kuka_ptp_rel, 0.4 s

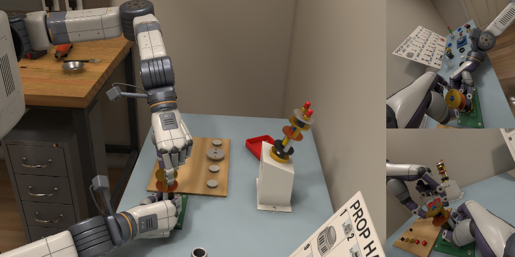R joints 22 50 -41 106 94 -16 27, 539 -107 864, 5 93 -36, 99 -1 12, 7, tips 22 31 124, 17 63 125, 6 43 72, -10 40 64, -21 39 58. L joints 95 17 -98 91 87 -46 12, 539 -101 931, 1 -2 -100, -43 90 -2, 30, tips 15 -16 124, 15 -76 125, 7 -45 63, -10 -42 56, -22 -42 51. Torso joints 629. Base. Camera 677 -840 1475, -9 86 -50, 99 11 1

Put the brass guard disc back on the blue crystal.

R: GRIP(8.3)
L: GRIP(42.9)
L: SET_thumb({thumb_x 0.7, thumb_y 9.5, thumb_z 0.1})
L: SET_index({index_x 0.0, index_y -11.4, index_z 0.1})
L: SET_middle({middle_x 0.0, middle_y 1.0, middle_z 6.1})
L: SET_ring({ring_x 0.4, ring_y 1.9, ring_z 3.1})
L: SET_little({little_x 0.3, little_y 2.3, little_z 2.2})
